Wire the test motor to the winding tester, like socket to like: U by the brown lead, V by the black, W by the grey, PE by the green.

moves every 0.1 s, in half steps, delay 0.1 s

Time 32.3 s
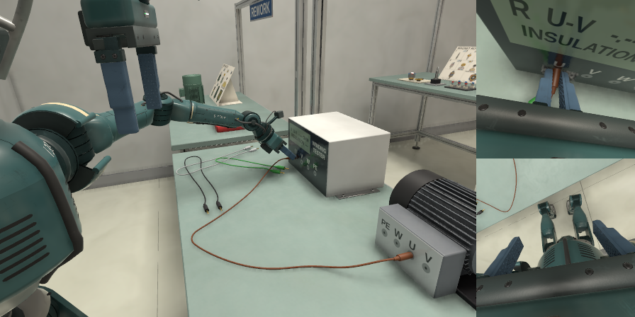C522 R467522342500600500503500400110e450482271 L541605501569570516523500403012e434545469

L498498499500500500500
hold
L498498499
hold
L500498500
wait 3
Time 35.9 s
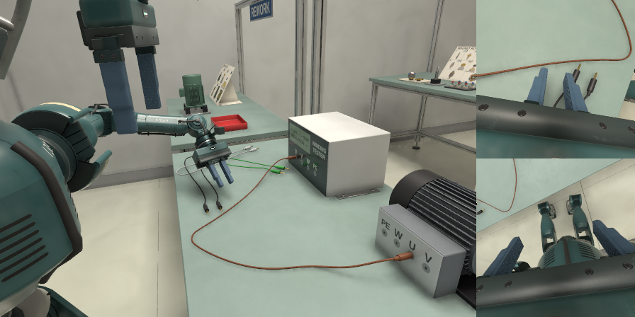C522 R467522342500600500503500400110e450482271 L481605453538571440415501447026e386553472

L467526465499534502500
L482528476500526500500
L494524486500516500500
L500516494500508500500
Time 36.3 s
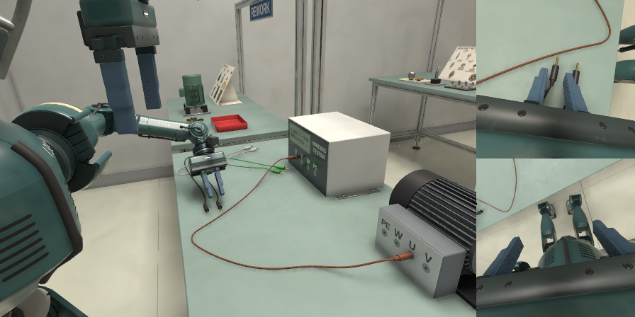C522 R467522342500600500503500400110e450482271 L474610446524571433406500467026e388552472

L501506498500504500500
hold
L500500500
hold
L501502498
L503504497
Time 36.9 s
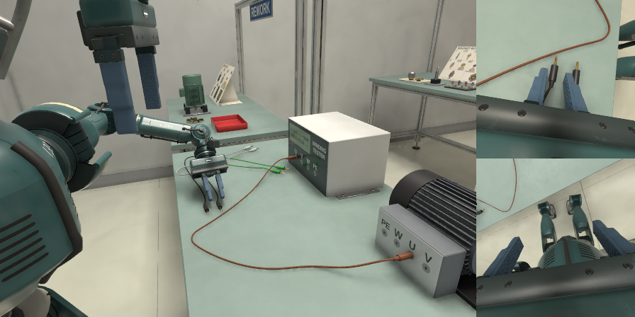C522 R467522342500600500503500400110e450482271 L474612445522571433405500470026e390552473

L504506495
L504506495
L504506495
L504506495500498500494
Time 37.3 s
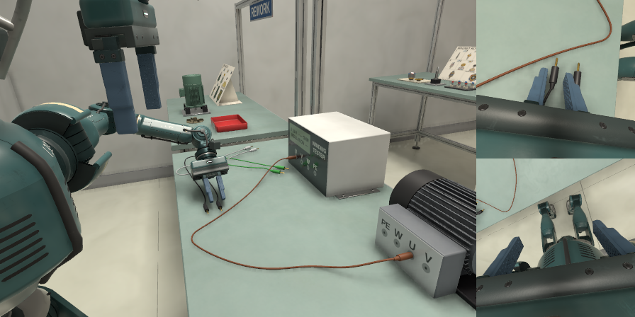C522 R467522342500600500503500400110e450482271 L475613444522571433405500470026e391551473

L504508495
L502508494
L502506494
L501508496
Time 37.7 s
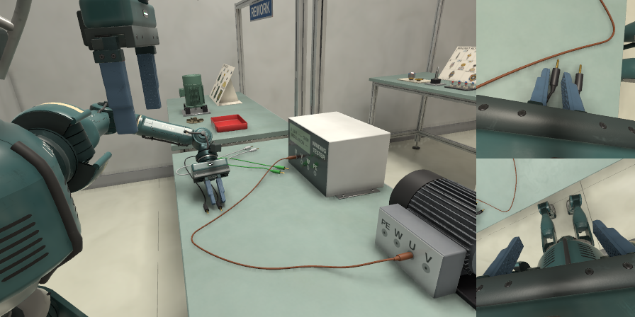C522 R467522342500600500503500400110e450482271 L476614443522571433405500469020e392551473

L500508500
L500506500
L502506501
L500500500
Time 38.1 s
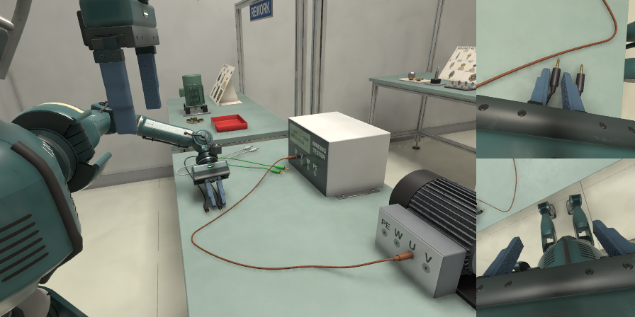C522 R467522342500600500503500400110e450482271 L476616443522571433405500469020e393551473

L500500500
hold
hold
hold
hold
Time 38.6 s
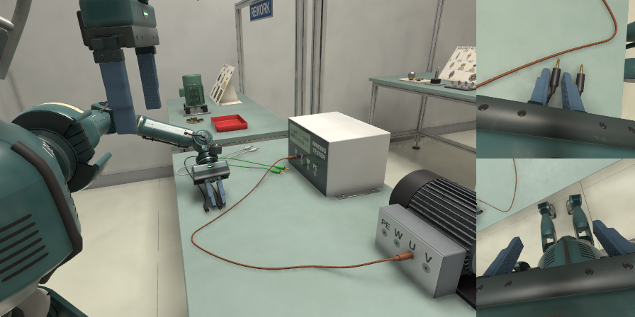C522 R467522342500600500503500400110e450482271 L476616443522571433405500469020e392551473

L500500500500500500480
hold
hold
hold
hold
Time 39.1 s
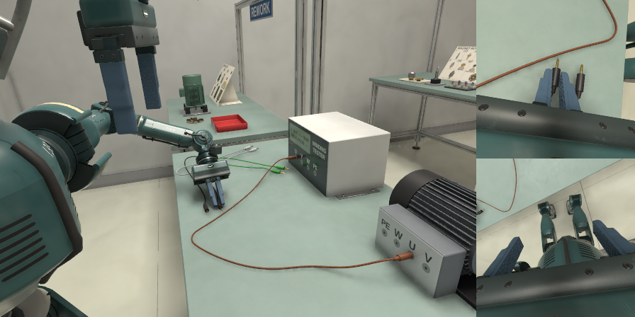C522 R467522342500600500503500400110e450482271 L476616443522571433405500469012e392551473

hold
L502490501
L505476504500496500500
L512460508500488500500
L521450515500480500500
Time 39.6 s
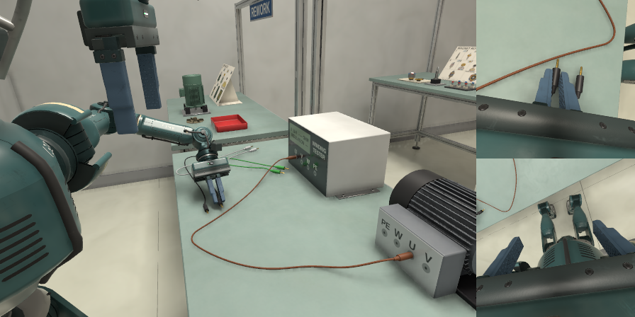C522 R467522342500600500503500400110e450482271 L477611444525571434406500465012e391551473

L532454524500472500500
L545464532500466500500
L551480538500462500500
L554492542500460500500
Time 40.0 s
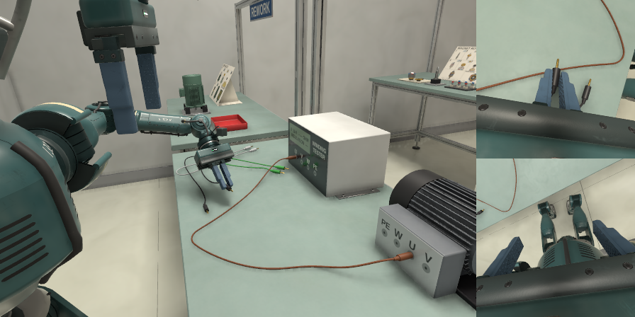C522 R467522342500600500503500400110e450482271 L485603449538571440415500447012e389551473

L554496542500462500500
L554496542500462500500
L552496543500460500500
L552494543500460500500
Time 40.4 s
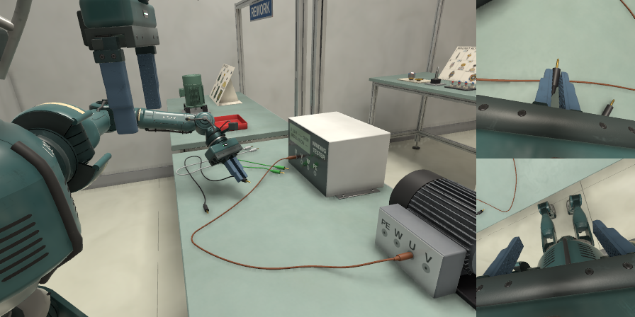C522 R467522342500600500503500400110e450482271 L496602458553571453434499425012e392550473

L552496543500462500500
L552496543502462501500
L551496545502460501500
L552496543501460498500
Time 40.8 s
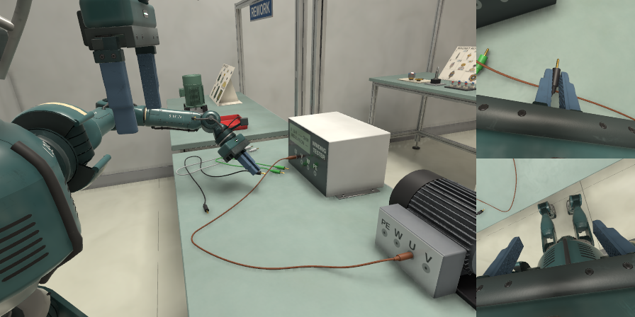C522 R467522342500600500503500400110e450482271 L508601467564571471459500409012e397549474

L551496545501460498500
L549494544500462500500
L547496544500462500500
L549498544500462500500
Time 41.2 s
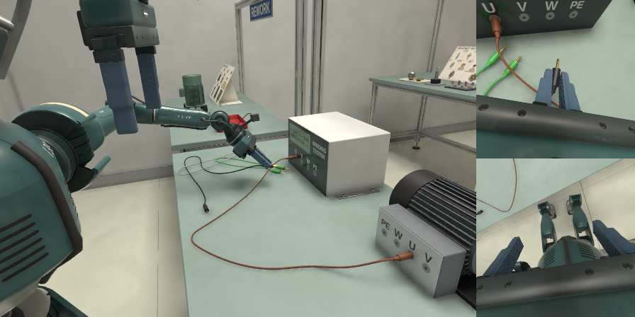C522 R467522342500600500503500400110e450482271 L519600477570571490486499401012e405547474

L552502541500460500500
Re500500500 L554510535502462501500e563488492
L555518527502470501500e566488491
L552516520500478500500
